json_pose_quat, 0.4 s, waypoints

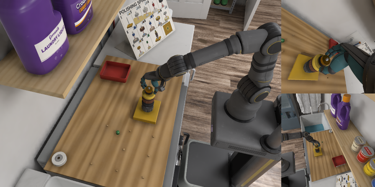R 490 93 182, -2 2 -100, 89 -46 -2, 43, tips 12 11 104, 20 67 105, 6 67 105. Base. Camera 400 723 902, 13 -63 -76, -97 -23 3
{"arm": {"position": [0.490, 0.093, 0.182], "rotation": [0.011, -0.854, -0.521, 0.003], "gripper": 0.043, "thumb": [0.012, 0.011, 0.104], "index": [0.020, 0.067, 0.105], "middle": [0.006, 0.067, 0.105]}, "base": [0.000, 0.000, 0.000]}

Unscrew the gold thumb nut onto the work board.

{"arm": {"position": [0.493, 0.092, 0.184], "rotation": [0.001, -0.998, -0.060, -0.001]}}
